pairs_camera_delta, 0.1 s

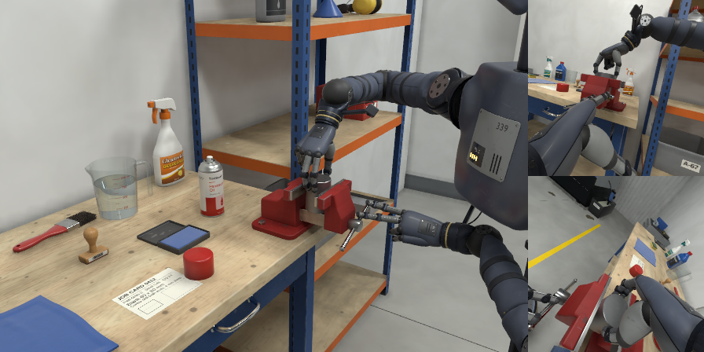R 132 14 1164, 1 94 35, -59 29 -75, 53, tips 15 13 124, 24 81 126, 7 81 125, -10 43 56, -22 42 51. L 324 119 1203, -32 16 93, 89 38 24, 96, tips 15 12 123, 32 -140 101, -6 -159 93, -9 -33 67, -20 -34 63. Camera 1458, -1 -94 -35

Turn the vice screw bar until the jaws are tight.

R: position x=+0 y=+0 z=+0 rotation rx=+0.0 ry=-0.1 rz=-0.1 grip=-15 thumb thumb_x=+1 thumb_y=+24 thumb_z=-4 index index_x=-1 index_y=-10 index_z=-1 middle middle_x=+0 middle_y=-13 middle_z=-3 ring ring_x=+0 ring_y=+0 ring_z=+0 little little_x=+0 little_y=+0 little_z=+0 | L: position x=-1 y=-2 z=-1 rotation rx=+0.0 ry=+0.1 rz=-0.3 thumb thumb_x=+0 thumb_y=+0 thumb_z=+0 index index_x=-4 index_y=+6 index_z=+6 middle middle_x=-4 middle_y=+6 middle_z=+8 ring ring_x=+0 ring_y=+0 ring_z=+0 little little_x=+1 little_y=+0 little_z=+0
